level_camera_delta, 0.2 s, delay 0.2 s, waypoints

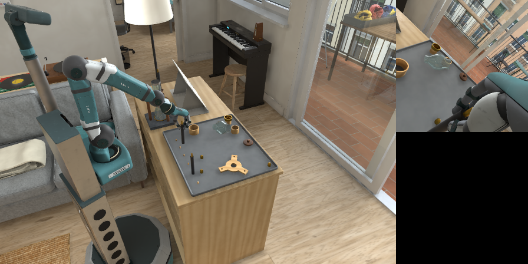R -113 857 1149, 1 100 0, 93 -1 36, 8, tips 15 34 124, 22 58 125, 4 56 125. Base. Camera 1094, -2 62 79, 100 4 0

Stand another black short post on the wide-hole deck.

R460460580500476501492t502518494i498488496m500494497 B500500500
